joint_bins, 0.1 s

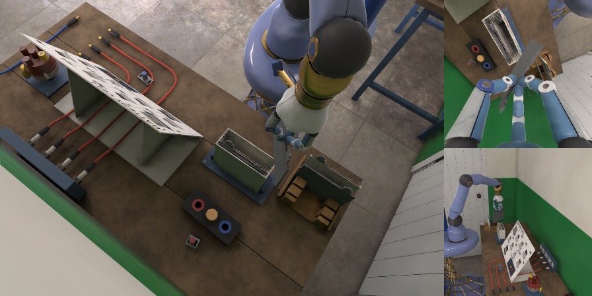R joints 26 18 61 100 -16 72 -85, 434 170 1084, -1 0 -100, -56 83 0, 0, tips 0 -10 146, 5 4 145, -5 4 145. Torso joints 529. Base. Camera 758 193 1629, -37 -19 -91, -58 81 7

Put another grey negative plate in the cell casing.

133 128 131 130 127 126 112 32 128 128 128 128 128 128 128 128 128 128 128 128 128
